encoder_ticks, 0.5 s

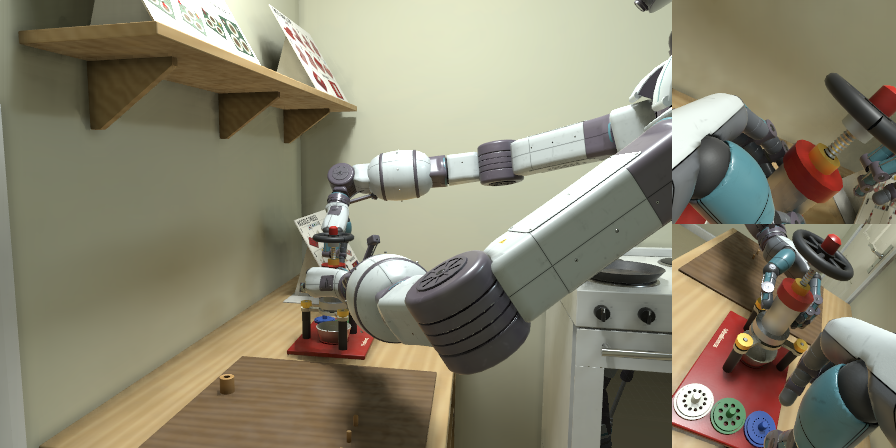R joints 91 38 -78 50 117 -80 -87, 836 -312 168, 0 0 -100, -5 100 0, 15, tips 22 33 153, 23 83 155, 9 54 93. L joints 67 31 -77 94 -7 -22 145, 774 -125 151, 19 -92 -34, -98 -20 0, 42, tips 21 -27 153, 33 -89 154, 9 -90 154. Torso joints 524. Base. Camera 282 1089 457, 37 -92 -12, -93 -37 -1
3087,2479,1159,2614,3375,1133,1063,15,22,33,153,23,83,155,9,54,93,2816,2402,1171,3112,1972,1795,3699,42,21,-27,153,33,-89,154,9,-90,154,524,0,0,2048

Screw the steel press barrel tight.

3087,2480,1160,2614,3375,1133,1063,15,22,33,153,23,84,155,9,54,93,2983,2396,983,2975,2089,2120,3675,28,24,-56,145,32,-73,150,8,-75,149,524,0,0,2048
